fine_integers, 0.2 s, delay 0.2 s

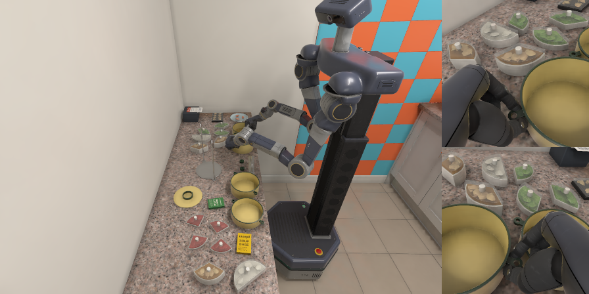R 364 -257 60, 24 40 -88, 87 -50 0, 0, tips 15 37 124, 16 55 126, 7 45 63, -10 43 56, -22 42 51. L 444 -120 59, -23 -41 -88, -87 50 0, 0, tips 16 -37 124, 16 -55 126, 7 -45 62, -10 -43 55, -22 -42 51. Base. Camera 474 1012 872, 4 -81 -58, -100 -3 -3
36396,-25713,5964,-24569,-14183,-6171,0,1544,3699,12405,1609,5502,12591,667,4511,6313,-1000,4301,5593,-2192,4199,5115,44434,-11991,5944,13507,-23396,3367,0,1606,-3744,12379,1607,-5516,12559,675,-4519,6218,-1001,-4331,5544,-2178,-4184,5088,0,0,0

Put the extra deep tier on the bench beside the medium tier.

36374,-25729,5855,-24526,-14227,-6145,307,1560,3296,12450,1600,5888,12626,665,4514,6306,-1011,4326,5568,-2156,4203,5128,44528,-11916,5817,13565,-23386,3366,286,1634,-3324,12426,1623,-5912,12590,671,-4524,6259,-1016,-4363,5522,-2136,-4182,5087,7,7,1
